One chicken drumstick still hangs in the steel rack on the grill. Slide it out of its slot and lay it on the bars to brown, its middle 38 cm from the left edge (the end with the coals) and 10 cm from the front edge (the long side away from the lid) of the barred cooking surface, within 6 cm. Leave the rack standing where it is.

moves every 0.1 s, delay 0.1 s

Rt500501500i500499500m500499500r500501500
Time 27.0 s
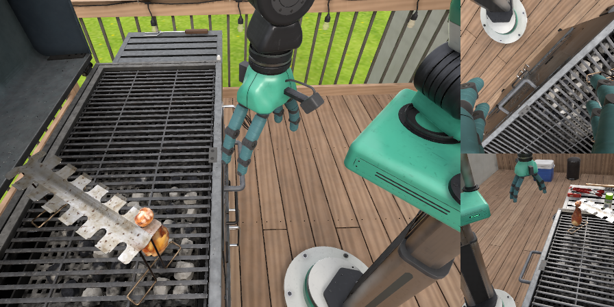C546 R516585338500600501431501428126t518426647i518574647m482574647r482426647e577480356

R495503500498502500500t500512500i500488500m500488500r500512500
R488508499495504499500
R483510500491507499500t500511499i500489499m500489499r500511499
R483510501488510499500t500507499i500490499m500490499r500510499
R486508502486512499500t500506500i500489500m500489500r500511500
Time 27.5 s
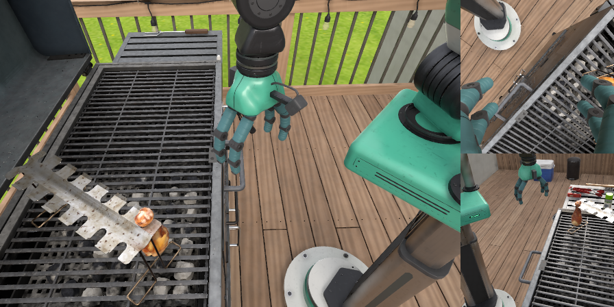C546 R511588338501600492426495433106t518439647i518561647m482561647r482439647e573482356

R487508503485512498500t500505500i500488500m500488500r500512500
R486509503485512498500t500506500i500489500m500489500r500511500
R486509502485512498500t500507500i500495500m500495500r500505500
R487509502485512499500t500508500i500496500m500496500r500504500
R487508503485513499500t500500501
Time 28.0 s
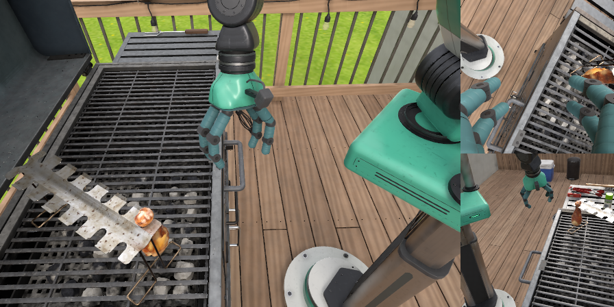C546 R504592338500594466413483453082t518449646i518547647m482547647r482453647e565486362

R487509504485513498500t500506501i500483499m500483499r500517499
R486509503485512498500t500503500i500499500m500499500r500501500
R486509502485512499500t500505499i500496500m500496500r500504500
R486508502485512499500i500508500m500508500r500492500
R487508503485513498500i500505500m500505500r500495500
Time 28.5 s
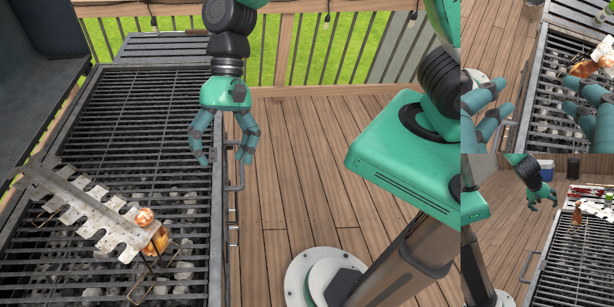C546 R496596339492582444405477479069t518455647i518540647m482540647r482460647e557491369

R487509504485512498500
R488510503485512498500
R487509502485512499500
R487509502485513499500
R487509502485513499500
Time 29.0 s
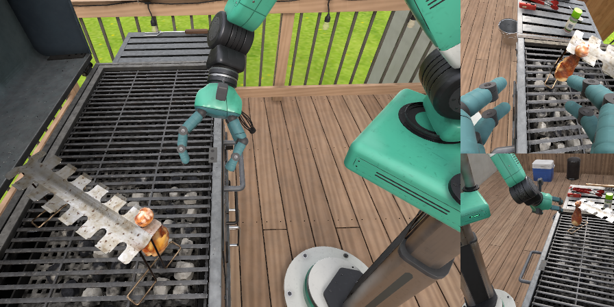C546 R489600340481566427403478506073t518455646i518545647m482545647r482455647e548498377

R487510501485513498500
R488510499485512498500
R488511498485512498500
R489512496485512499500
R489512494485513499500
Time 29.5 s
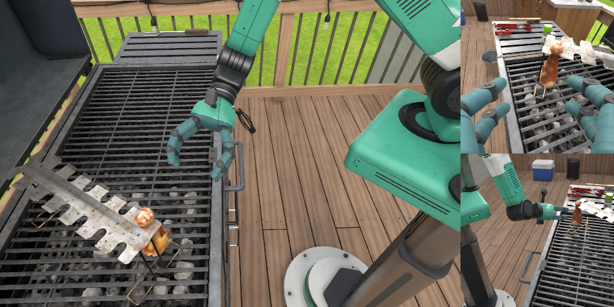C546 R483604340466546418406487532073t518455646i518545647m482545647r482455647e540508383

R491512493486513498500
R491514491486512498500
R490516488488510499500
R492514489492507499500
R496506494496503500500
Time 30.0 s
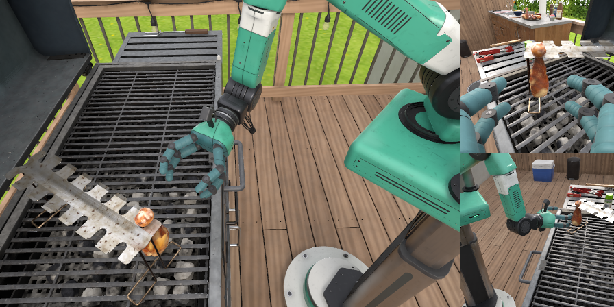C546 R477611336450528418414499552074t518455646i518545647m482545647r482455647e531520383

hold
R501500501
hold
R499503498
R492512490
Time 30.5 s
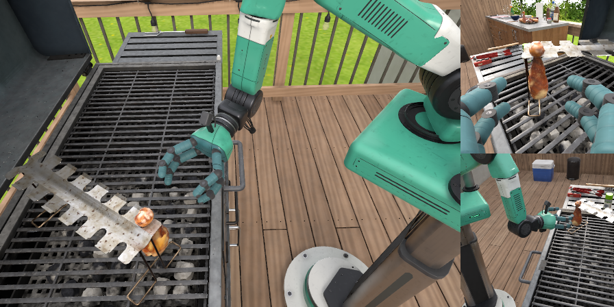C546 R477612335449526418415500553074t518455646i518545647m482545647r482455647e529523382

R485524481
R478532471
R476532465
R480524467
R485515473500500500500
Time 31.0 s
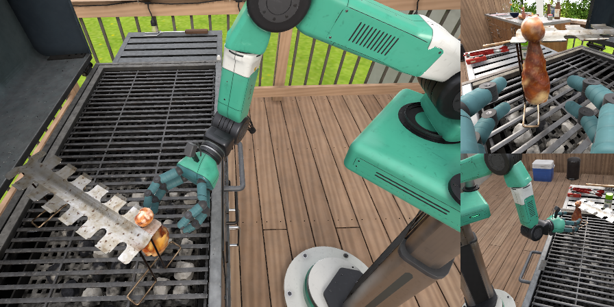C546 R468625322449526418415500552074t518455646i518545647m482545647r482455647e522534373

R490507483
R493503489
hold
hold
R500500500
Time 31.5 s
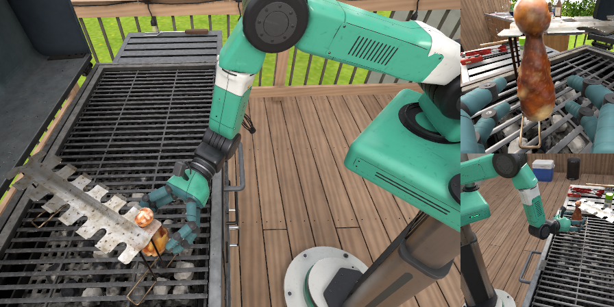C546 R464628315449526418415500552074t518455646i518545647m482545647r482455647e520540366

hold
Rt500502500i500499500m500499500r500501500
Rt500512500i500488500m500488500r500512500
Rt500512500
Rt500512500i500488500m500488500r500512500
Rt500512500i500488500m500488500r500512500
Rt500508500i500492500m500492500r500508500
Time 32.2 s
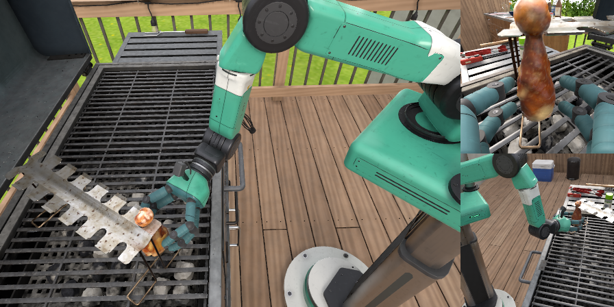C546 R464628315449526418415500553051t518467646i518534647m482534647r482466647e520540366

Rt500503499i500494499m500494499r500506499
Rt500507498i500489497m500489497r500511497
Rt500509497i500486496m500486496r500513496
R501499502i500488497m500488497
R502498505
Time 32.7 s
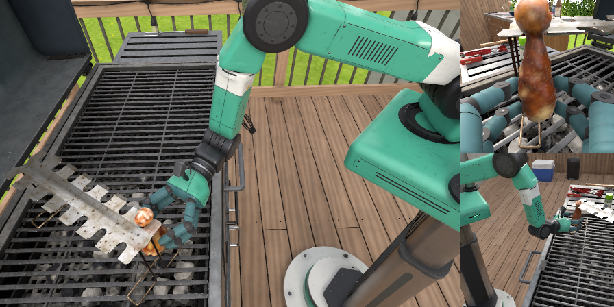C546 R464628315449526418415500553035t518474646i518526646m482526646r482474646e520540366

R506497510
R510497516
R513497522
R514497525
R512498519
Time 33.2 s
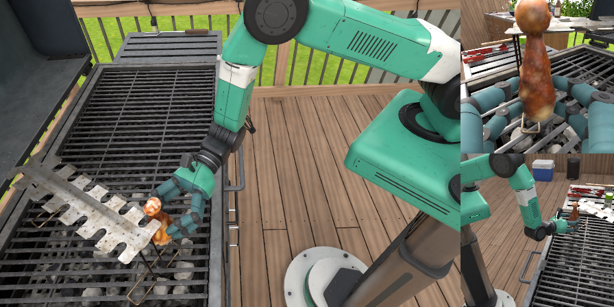C546 R467627322449526418415500553034t518475646i518525646m482525646r482475646e521538371

hold
R502500501
hold
hold
R498500512503498499500
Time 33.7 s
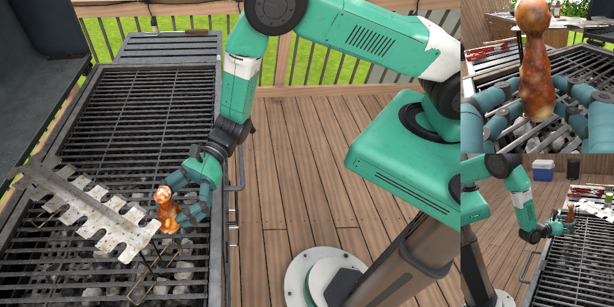C546 R470626326449526418415500553034t518475646i518525646m482525646r482475646e521537375

R497501522507497497500
R497500527511495495500
R498499523514493493500
R497498521516492492500
R496498520517492492500
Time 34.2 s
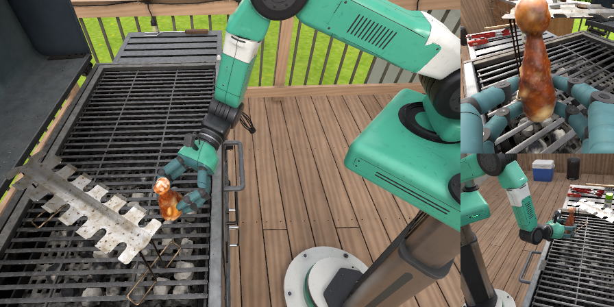C546 R470627335457540419411499546034t518475646i518525646m482525646r482475646e524531381

R496498520517492492500
R496498519517492492500
R496498519517493492500
R497499519516493492500
R496499519516492492500
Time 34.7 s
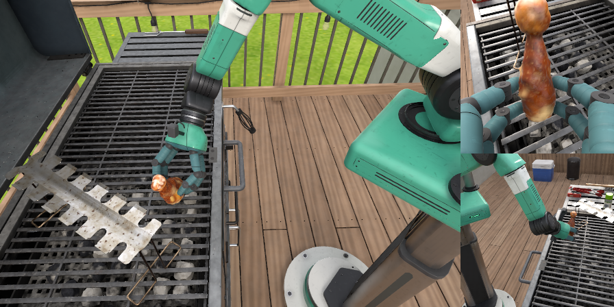C546 R468627346475568431406500533034t518475646i518525646m482525646r482475646e528524381

R496500519517492492500
R496500518517492492500
R497499518517492492500
R498499519516492492500
R498500520516493492500
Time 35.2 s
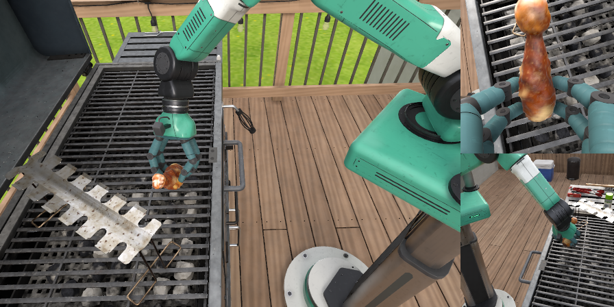C546 R467627356495587451402505521034t518475646i518525646m482525646r482475646e528523378

R498500520517493492500
R497501518517492492500
R497501518517492492500
R497502518517492492500
R498502518516492492500
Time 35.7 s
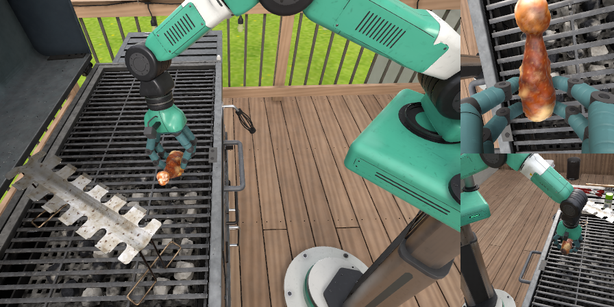C546 R466628367512597479402514510034t518475646i518525646m482525646r482475646e524529374

R498503519516492492500
R499504518516492492500
R499505517517492492500
R499505517517492492500
R499507517517492492500
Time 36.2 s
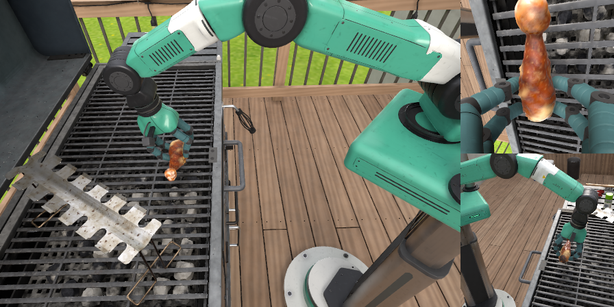C546 R465630377526596510404526503034t518475646i518525646m482525646r482475646e520540369

R499510519516493492500
R499513518514493493500
R499514515510495495500
R499515510
R499513505
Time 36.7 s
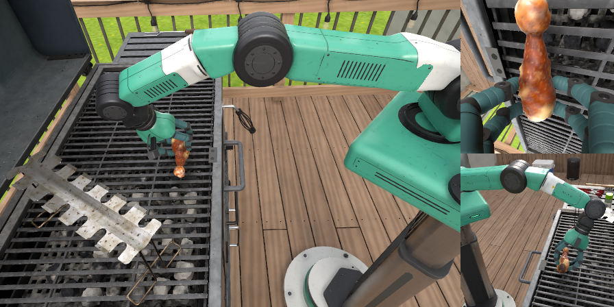C546 R465635387535586536407538499034t518475646i518525646m482525646r482475646e516556365

R499509502
R499505501
hold
hold
hold
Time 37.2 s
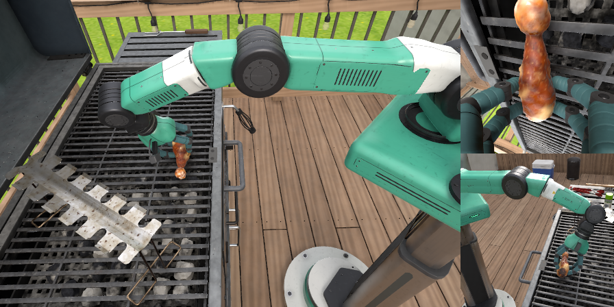C546 R464638388535586538408538500034t518475646i518525646m482525646r482475645e515561365

Rt500504499i500495499m500495499r500505499
Rt500501500i500500501m500499500r500501500
Rt500498500i500502500m500502500r500498500
Rt500496500i500504500m500504500r500496500
Rt500489500i500512499m500512500r500489500
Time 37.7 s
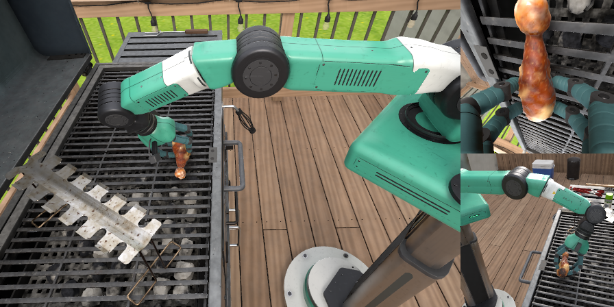C546 R464638388535586538408538500036t518474646i518526646m482526646r482474646e515561365

Rt500480501i500521500m500521500r500479501
R501500500t500485501i500517500m500518500r500483501
Ri500510500m500510500r500490500
Ri500507501m500502500r500498500
Ri500506501
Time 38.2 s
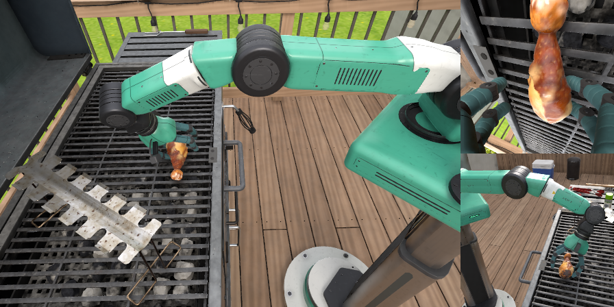C546 R465639388535586538407538499070t518455647i518541646m482546646r482455647e515560365

R499498499i500507501
R498491497
R498481494i500507500
R499470490501500500500i500501500
R501462488i500498500
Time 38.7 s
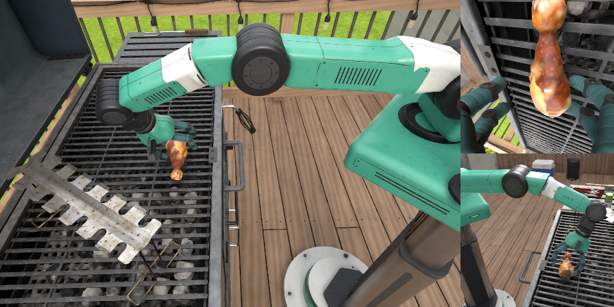C546 R464635387535586537407538499077t518455647i518548647m482546646r482455647e515559365

R501457486i500497500
R502458487i500497500
R504462489
R504473493
R502486496
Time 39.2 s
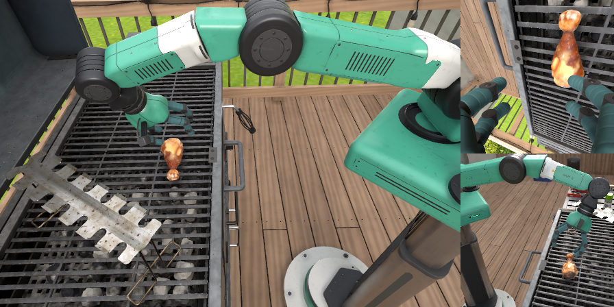C546 R465615381535586538407538500075t518455647i518546647m482545646r482455647e518546361

R500497499
hold
hold
hold
hold
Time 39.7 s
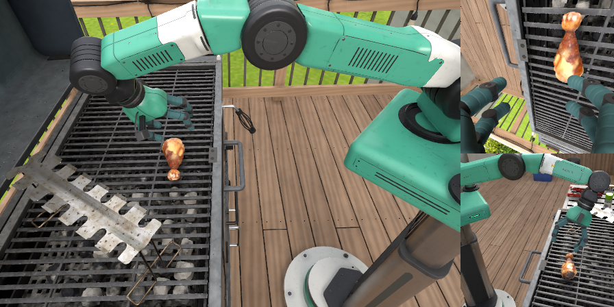C546 R465612380535586538407538500074t518455647i518545647m482545646r482455647e518544360

hold
hold
hold
hold
hold
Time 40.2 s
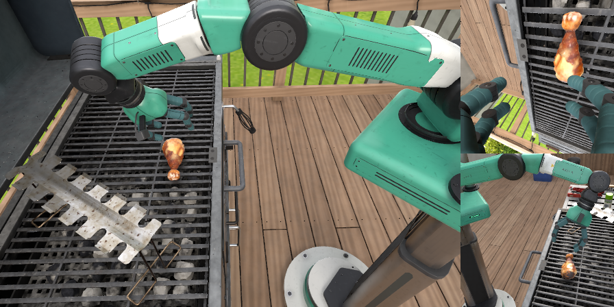C546 R465612380535586538407538500074t518455647i518545647m482545646r482455647e518544360

hold
hold
hold
hold
hold
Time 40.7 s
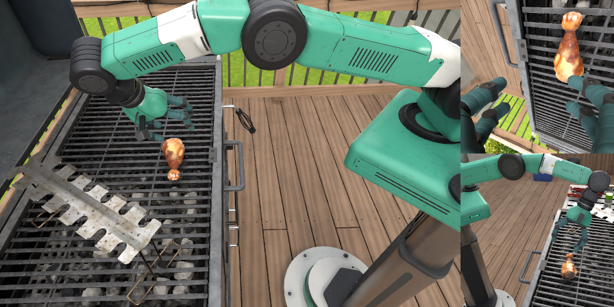C546 R465612380535586538408538500074t518455647i518545647m482545646r482455647e518544360

done
